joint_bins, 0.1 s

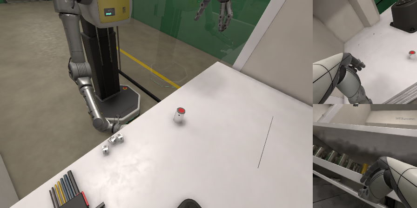R joints 17 14 13 53 121 -48 -105, 686 -249 658, 65 52 -55, 57 13 81, 18, tips 16 34 134, 24 67 136, 6 68 136, -12 71 132. L joints 105 49 -80 104 75 -79 80, 694 54 1209, 0 0 -100, -100 0 0, 104, tips 9 10 133, 25 -112 135, 6 -113 135, -11 -113 131. Torso joints 730. Camera 962 -581 1378, -40 56 -72, 73 68 12

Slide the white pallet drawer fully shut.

114 130 122 151 128 136 137 89 128 125 128 128 131 128 128 131 128 128 130 127 128 128 128 128 128 128 128 255 128 128 128 128 128 128 128 128 128 128 128 128 128
